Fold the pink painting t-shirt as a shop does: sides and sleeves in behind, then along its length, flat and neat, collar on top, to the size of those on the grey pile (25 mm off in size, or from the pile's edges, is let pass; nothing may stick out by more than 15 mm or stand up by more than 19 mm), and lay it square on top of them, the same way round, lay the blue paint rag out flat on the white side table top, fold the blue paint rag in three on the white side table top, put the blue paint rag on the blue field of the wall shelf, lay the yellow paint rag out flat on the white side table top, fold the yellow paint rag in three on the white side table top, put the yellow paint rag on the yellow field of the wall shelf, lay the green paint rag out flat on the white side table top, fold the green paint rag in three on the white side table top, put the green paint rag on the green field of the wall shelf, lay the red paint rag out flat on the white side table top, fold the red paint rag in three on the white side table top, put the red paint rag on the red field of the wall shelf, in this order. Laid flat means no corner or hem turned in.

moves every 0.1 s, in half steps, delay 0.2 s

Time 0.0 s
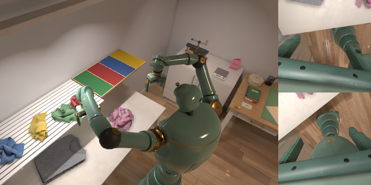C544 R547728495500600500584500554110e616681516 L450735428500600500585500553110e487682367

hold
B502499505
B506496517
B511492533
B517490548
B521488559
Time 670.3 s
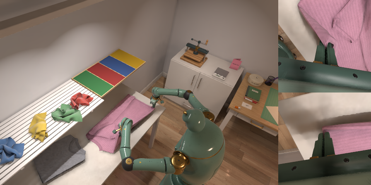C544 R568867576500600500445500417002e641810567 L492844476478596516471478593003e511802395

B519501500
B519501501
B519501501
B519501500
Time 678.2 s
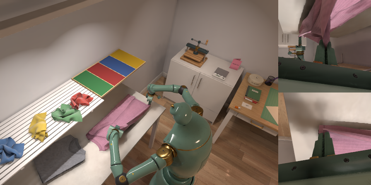C544 R559864583501600500471500404002e632810583 L488826482508562578407476529003e503809371

R503498498
hold
hold
hold
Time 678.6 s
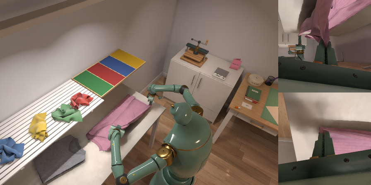C544 R560864582500600500470500405002e633810583 L489824481508561579407475529003e504808370

hold
hold
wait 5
R500500500 L504508495
R502502499 L507520493
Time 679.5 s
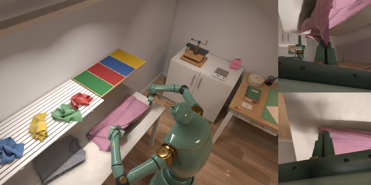C544 R560864582500600500470500405002e633810583 L489824481508561579407475529003e504808370

R503504498502498499500 L511532491499500498500
R503506498503496501500 L512540493500500496500
R499506503501496502500 L500538500
R493504507500496500500 L485528510497502499500
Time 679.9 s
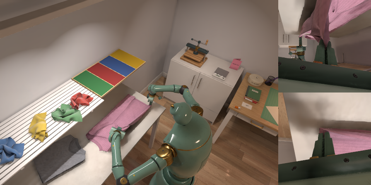C544 R561865581500600501472501404002e633810583 L491831480509561578407477529003e505809368

R487504510500494500500 L471518521
R485504514500494500500 L460510527
R482504516500494500500 L457508529499500503500
R481502514500492500500 L457510529
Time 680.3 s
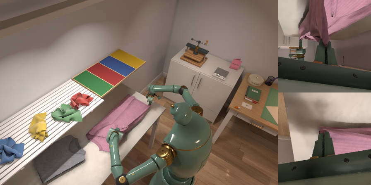C544 R559866583500600500475500403002e632811583 L486836483510562578407478530003e503812371

R481504512501492502500 L459516528498500504500
R483504511501492502500 L460522527496500505500
R486504511500492500500 L459526528496498505500
R484504512500492500500 L459528528499498506500e488508538
